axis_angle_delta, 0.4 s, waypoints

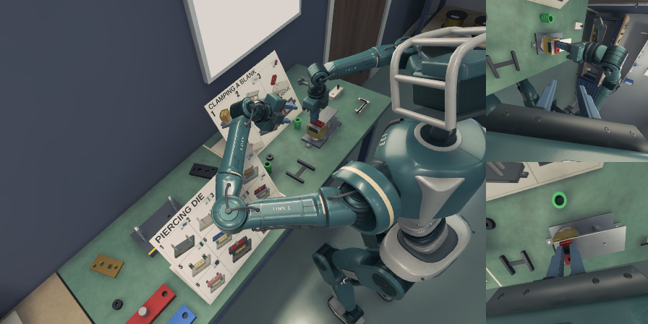R 485 -53 930, 0 -1 -100, 24 -97 1, 13. L 421 128 1107, 1 -82 -57, 0 -57 82, 41. Base. Camera -170 618 1814, 57 -28 -77, -56 -82 -12

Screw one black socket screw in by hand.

right position: -0.1 0.1 -0.1; rotation: 0.00 -0.01 -1.00 55.7; gripper: 1.2
left position: 0.0 0.0 0.0
base: 0.0 0.0 0.0
